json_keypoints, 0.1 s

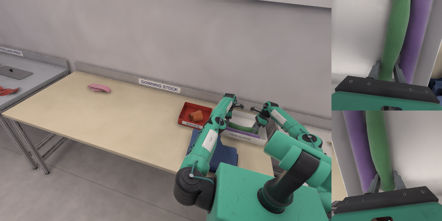R 796 -140 30, -17 21 -96, 98 -1 -17, 38. L 802 48 30, -14 -21 -97, -99 2 13, 38. Base. Camera -289 276 901, 76 18 -62, 29 -96 7
{"right": {"points": [815.7, -165.2, 146.0, 766.8, -140.1, 35.4, 824.3, -140.7, 25.2]}, "left": {"points": [817.7, 73.1, 146.0, 772.7, 49.0, 33.5, 830.3, 47.8, 25.7]}, "base": [0.0, 0.0, 0.000]}

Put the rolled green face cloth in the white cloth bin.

{"right": {"points": [816.8, -165.3, 147.2, 765.4, -139.8, 36.1, 835.0, -140.6, 25.9]}, "left": {"points": [819.1, 72.9, 147.1, 771.4, 49.2, 34.0, 841.2, 47.9, 26.7]}, "base": [0.0, -0.1, 0.000]}
